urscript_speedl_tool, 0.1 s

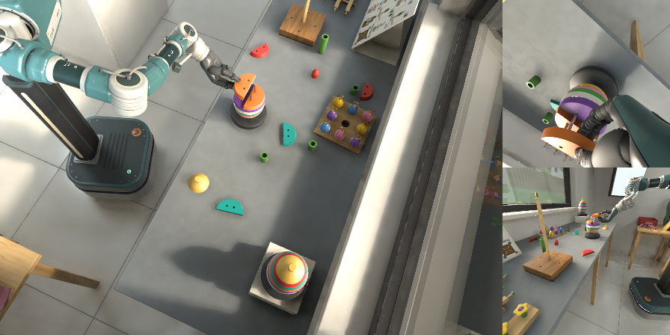R -9 1083 748, 92 1 -40, -1 100 0, 9, tips 14 33 124, 23 57 125, 7 57 125, -10 43 56, -22 42 51. Base. Camera 2061, 3 93 38, 100 -4 0

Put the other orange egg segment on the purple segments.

speedl(in_tool([0.008, 0.015, -0.005, 0.00, 0.00, 0.00]), a=5)
rq_move(255)
set_thumb([0.000, 0.000, 0.000])
set_index([0.000, 0.000, 0.000])
set_middle([0.000, 0.000, 0.000])
set_ring([0.000, 0.000, 0.000])
set_little([0.000, 0.000, 0.000])
set_base([0.000, 0.000, 0.00])
